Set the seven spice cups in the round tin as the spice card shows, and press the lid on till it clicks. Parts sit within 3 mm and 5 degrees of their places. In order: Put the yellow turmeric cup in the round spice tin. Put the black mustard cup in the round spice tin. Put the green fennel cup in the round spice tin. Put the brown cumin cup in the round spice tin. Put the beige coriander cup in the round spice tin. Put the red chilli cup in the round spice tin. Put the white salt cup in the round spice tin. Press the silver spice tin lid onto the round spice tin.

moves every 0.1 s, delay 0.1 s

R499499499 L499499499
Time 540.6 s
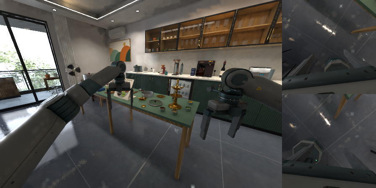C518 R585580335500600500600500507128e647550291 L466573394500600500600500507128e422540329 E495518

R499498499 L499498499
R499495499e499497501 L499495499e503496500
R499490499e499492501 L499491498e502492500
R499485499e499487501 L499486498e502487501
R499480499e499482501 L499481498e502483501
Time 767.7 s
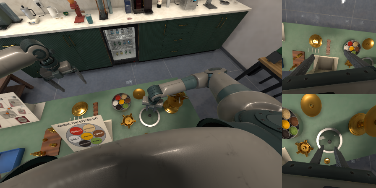C560 R518675315500600500598500478044e600599333 L387628340500600500589500546127e341556269 E488560

L468479493500500500500
L477485494
L485490496
L492494497
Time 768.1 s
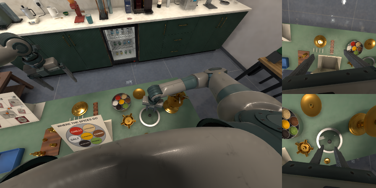C560 R518675315500600500598500478044e600599333 L376621339500600500589499546127e338552263 E488560

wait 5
L502499499
hold
hold
Re499496503
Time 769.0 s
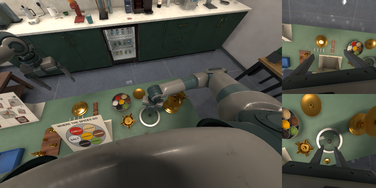C560 R518675315500600500598500478044e600599333 L375620338500600500589500546127e338551261 E488560

Re496486510
Re492475518
Re488468523
Re486465524
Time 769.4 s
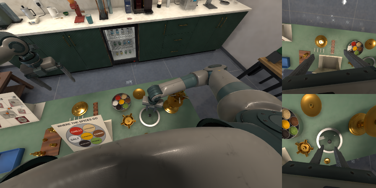C560 R517675315500600500598500478044e598593337 L375621338500600500589500546127e338552261 E488560

Re484464524
Re482463523
Re480463522
Re478462521
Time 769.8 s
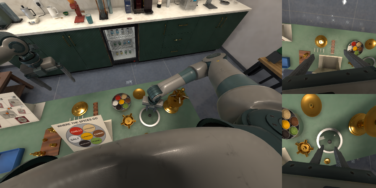C560 R517675315500600500598500478044e594585342 L375621338500600500589500546127e338552261 E488560

Re476462520
Re480470515
hold
hold
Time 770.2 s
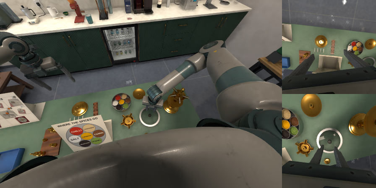C560 R518675315500600500598500478044e587574349 L375621338500600500589500546127e338552261 E488560

hold
hold
R502503499
R502508499
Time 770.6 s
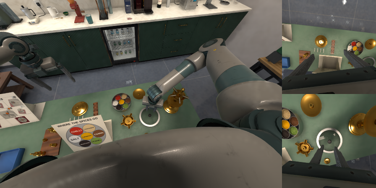C560 R518675315500600500598500478044e586572350 L375621338500600500589500546127e338552261 E488560

R503515498
R503522498
R503530498e498519495
R503537499e496523494
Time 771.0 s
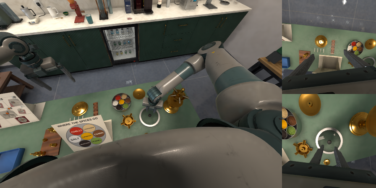C560 R518681315501600499598499478044e586575349 L375621338500600500589500546127e338552261 E488560

R502539500501500501500
R503537499e503528489
R503532499e508530486
R504527498e508526487
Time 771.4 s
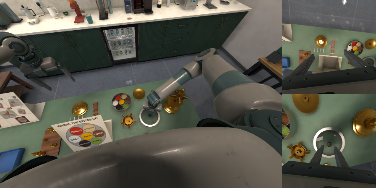C560 R519693315500600500598500478044e586583346 L375621338500600500589500546127e338552261 E488560

R504523498e505520490 L502499499
R503518499
R502514499
R501509500
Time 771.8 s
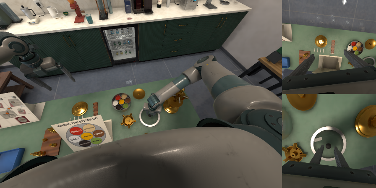C560 R519700315500600500598500478044e587590343 L375620338500600500589500546127e338552261 E488560

R500505499
hold
hold
hold
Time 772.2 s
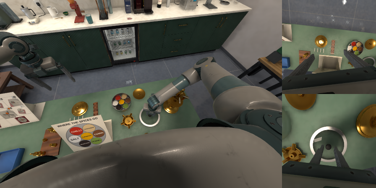C560 R519702315500600500598500478044e587592342 L375621338500600500589500546127e338552261 E488560

hold
hold
R501500500
R502500500
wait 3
R501501499
R500504499
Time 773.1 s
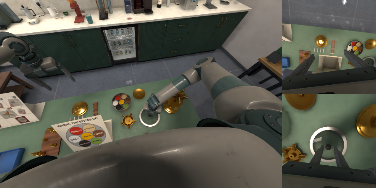C560 R520702315500600500598500478044e587592342 L375621338500600500589500546127e338552261 E488560

R499508499
R499512499
R499514499
R500516498
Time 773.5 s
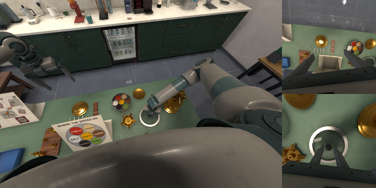C560 R519706315500600500598500478044e586594341 L375621338500600500589500546127e338552261 E488560

R500514499
R501512499
R501509501
R501506500
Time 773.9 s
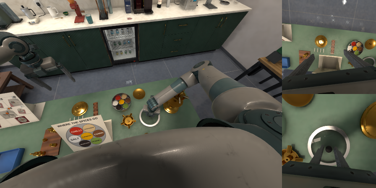C560 R519710315500600500598500478044e585596341 L375621338500600500589500546127e338552261 E488560

R501504500
hold
hold
R501502499500500500460
R501502499500500500460
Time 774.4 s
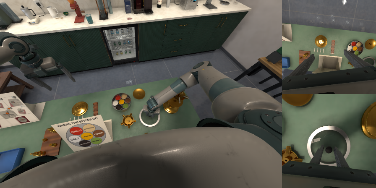C560 R519710315500600500598500478043e585597340 L375621338500600500589500546127e338552262 E488560

R501502499500500500460
R502502499500500500490
R502502499500500500490
R502502499500500500490
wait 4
R502499499
R501496499
R501490500
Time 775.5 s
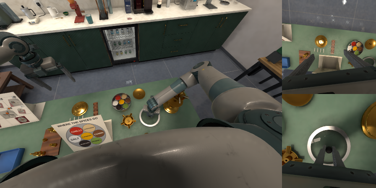C560 R519710315500600500598500478027e585597340 L375621338500600500589500546127e338552262 E488560

R499482500
R498474501
R497468502
R494463504
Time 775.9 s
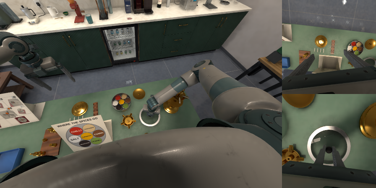C560 R518706315500600500598500478027e586594341 L375621338500600500589500546127e338551261 E488560

R489461507e493474514
R477462512
R466466517
R456474521
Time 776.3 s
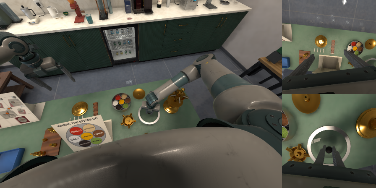C560 R515695317500600500598500478027e584587345 L375621338500600500589500546127e338552261 E488560

R450482523
R447488525
R446492525
R445494525501500501500
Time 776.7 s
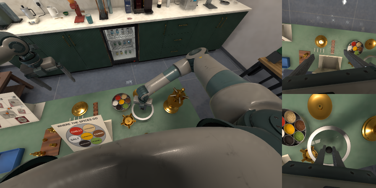C560 R498688325501600500598499478027e568583350 L375621338500600500589500546127e338551261 E488560

R444496525
R445498524
R447499524e452499499
R451501523
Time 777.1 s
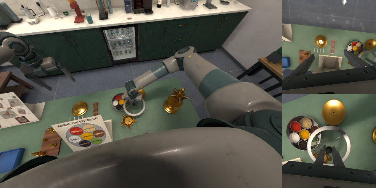C560 R482687333500600500598500478027e557582351 L375621338500600500589500546127e338551261 E488560

R455502523
R459503520
R463503518
R467504516
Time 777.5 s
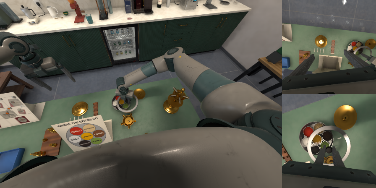C560 R467688341500600500598500478027e543583350 L375621338500600500589500546127e338552261 E488560

R471504515
R476506513
R481508511
R486510507
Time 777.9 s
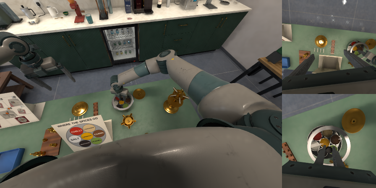C560 R457690346500600500598500478027e534585347 L375621338500600500589500546127e338551261 E488560

R491510505
R495508502
R499506502
R500503500
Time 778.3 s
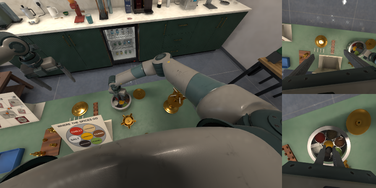C560 R453694348500600500598500478027e530587345 L376621338500600500589500546127e338551261 E488560

hold
hold
hold
R500500498
R500501498
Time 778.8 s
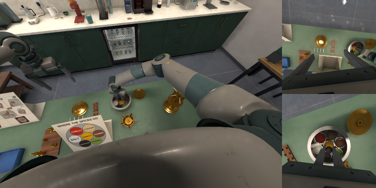C560 R453695348500600500598500478027e529588345 L375621338500600500589500546127e338551261 E488560

R500503497
R500504497499500500500
R501504498
R501503499
